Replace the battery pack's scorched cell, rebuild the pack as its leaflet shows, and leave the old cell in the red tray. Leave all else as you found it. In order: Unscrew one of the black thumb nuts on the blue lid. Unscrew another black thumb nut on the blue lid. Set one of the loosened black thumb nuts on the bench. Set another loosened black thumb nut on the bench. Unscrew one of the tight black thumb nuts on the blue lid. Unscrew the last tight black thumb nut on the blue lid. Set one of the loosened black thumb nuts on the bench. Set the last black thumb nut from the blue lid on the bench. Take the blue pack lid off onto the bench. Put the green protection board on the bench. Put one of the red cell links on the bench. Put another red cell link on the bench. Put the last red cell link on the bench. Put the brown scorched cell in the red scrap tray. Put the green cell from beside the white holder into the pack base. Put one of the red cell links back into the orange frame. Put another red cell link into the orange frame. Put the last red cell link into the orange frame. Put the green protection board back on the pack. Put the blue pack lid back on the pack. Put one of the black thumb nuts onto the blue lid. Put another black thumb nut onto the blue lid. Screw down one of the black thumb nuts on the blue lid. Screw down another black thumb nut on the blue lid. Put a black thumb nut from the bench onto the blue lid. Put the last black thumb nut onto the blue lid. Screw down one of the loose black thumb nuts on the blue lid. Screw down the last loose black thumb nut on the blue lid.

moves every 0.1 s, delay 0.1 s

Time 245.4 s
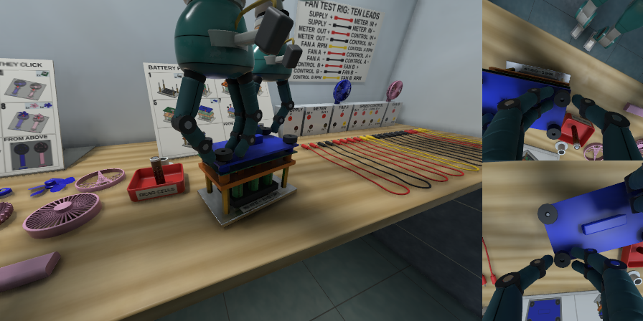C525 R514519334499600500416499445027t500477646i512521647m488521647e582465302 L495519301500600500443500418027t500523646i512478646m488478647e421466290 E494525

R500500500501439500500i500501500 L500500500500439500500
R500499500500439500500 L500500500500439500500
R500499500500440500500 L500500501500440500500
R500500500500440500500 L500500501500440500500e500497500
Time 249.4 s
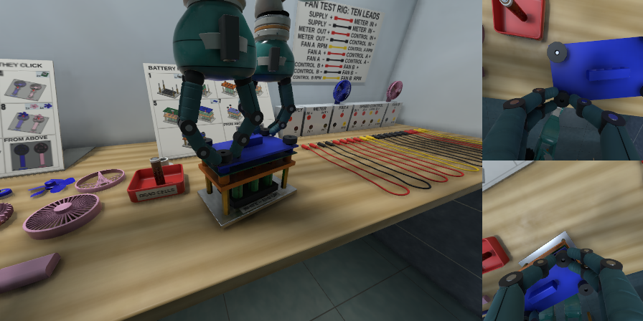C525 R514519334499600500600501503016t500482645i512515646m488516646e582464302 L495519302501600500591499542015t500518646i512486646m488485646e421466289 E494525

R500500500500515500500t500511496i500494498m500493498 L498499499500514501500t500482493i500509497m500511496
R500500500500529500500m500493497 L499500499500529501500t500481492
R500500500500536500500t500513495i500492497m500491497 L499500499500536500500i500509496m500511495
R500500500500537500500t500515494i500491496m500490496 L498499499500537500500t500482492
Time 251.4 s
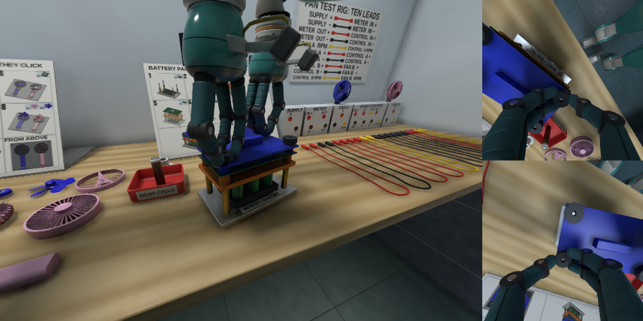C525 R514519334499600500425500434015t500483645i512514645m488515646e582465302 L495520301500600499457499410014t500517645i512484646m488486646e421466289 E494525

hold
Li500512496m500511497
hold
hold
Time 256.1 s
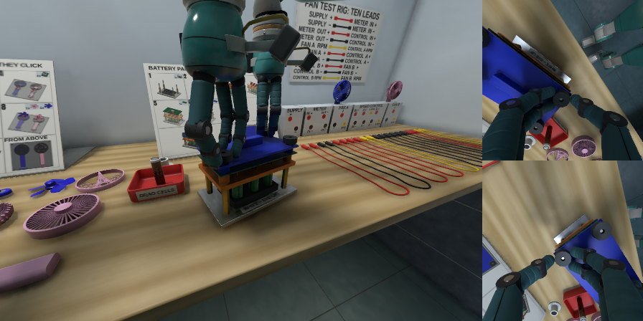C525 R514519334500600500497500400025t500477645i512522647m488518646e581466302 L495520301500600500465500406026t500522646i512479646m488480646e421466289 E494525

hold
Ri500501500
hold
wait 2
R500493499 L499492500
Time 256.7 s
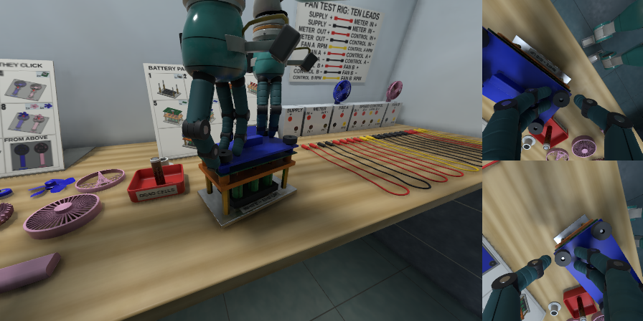C525 R514519334500600500497500400034t500474645i512525647m488525647e581466302 L495520301500600500465500406034t500526646i512475646m488475646e421466289 E494525

R502482497t500498500i500502500m500502500 L497482500t500502500i500498501m500498501
R507477489t500490500i500510500m500511500 L487478496501500500500t500510500i500490501m500490501
R512480478t500482500i500518500m500519500 L475482490t500519500i500482500m500482500
R518484467t500476500i500524500m500525500 L463484486t500525500i500476500m500476500
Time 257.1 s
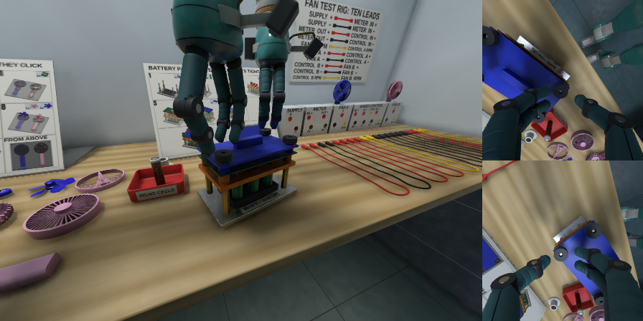C525 R516512331500600500497500400044t500469645i512530647m488530647e585462301 L491513300500600500465500406044t500531646i512470647m488470647e416462287 E494525

R524486458t500473500i500527500m500527500 L454485484t500527500i500473500m500473500
R527487453t500472500i500527500m500527500 L450484483t500527499i500472499m500472499
R528486451t500475499i500524499m500524499 L448481482t500524499i500479500m500476499
R527486453t500484499i500516499 L451482483i500484499m500484499
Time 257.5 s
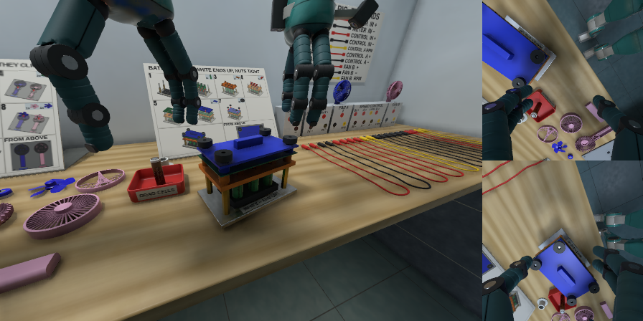C525 R526506313500600501497501400110t500436646i512562648m488563647e600458294 L471506293500600501465501406109t500564646i512438647m488438647e396458277 E494525

R525487458 L457485484
R520490468t500498500m500502500 L468490488
R514493478 L477494492e482491479
R508496488 L486497496
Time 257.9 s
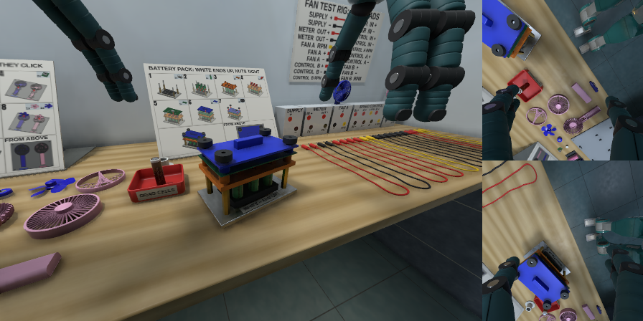C525 R536501297500600501497501400126t500424645i512574647m488574646e609454287 L455500287500600501465501406126t500575645i512426646m488426646e383454265 E494525

hold
hold
R500500500t500501500
hold
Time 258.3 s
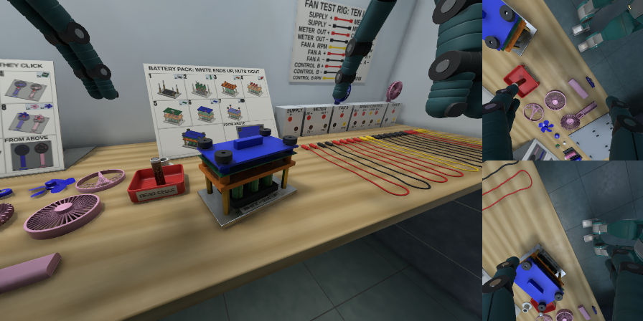C525 R537500295500600500497500400126t500424645i512574647m488574647e610454287 L452499286500600500465500406126t500575645i512426646m488426647e382454263 E494525

R500500500
hold
hold
hold
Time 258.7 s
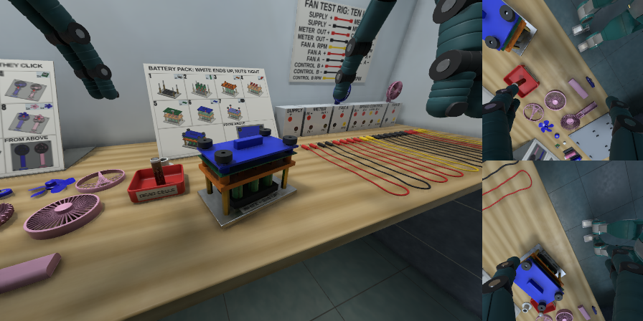C525 R537500295500600500497500400126t500425645i512574647m488574647e610454287 L452499286500600500465500406126t500575645i512426646m488426647e382454263 E494525

hold
hold
hold
hold
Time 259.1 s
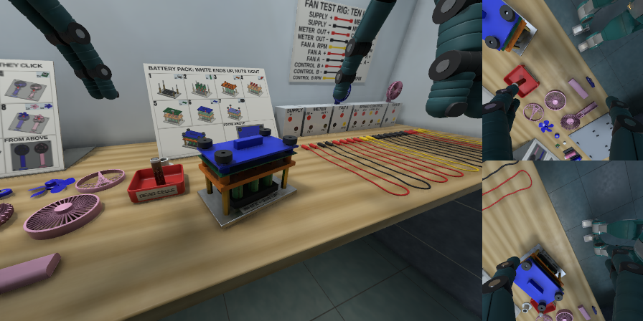C525 R537500295500600500497500400126t500425645i512574647m488574647e610454287 L452499286500600500465500406126t500575645i512426646m488426647e382454263 E494525

done
